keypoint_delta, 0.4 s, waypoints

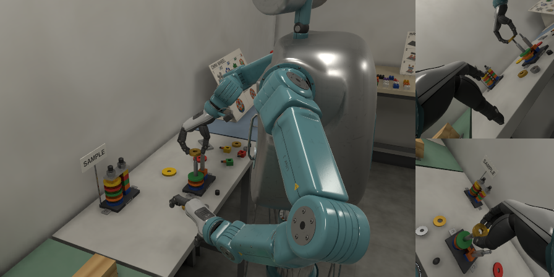R -44 556 1062, -1 100 -1, -100 0 4, 34, tips 15 21 124, 21 69 125, 4 69 125. L -57 628 782, -41 77 49, 49 64 -59, 96, tips 15 12 123, 21 -106 124, 4 -106 125. Base. Camera 710, 0 44 90, 100 0 0

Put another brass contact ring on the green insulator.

R500511500485499501514499500t501508499i500494499m500498499 L500500500 B500500500
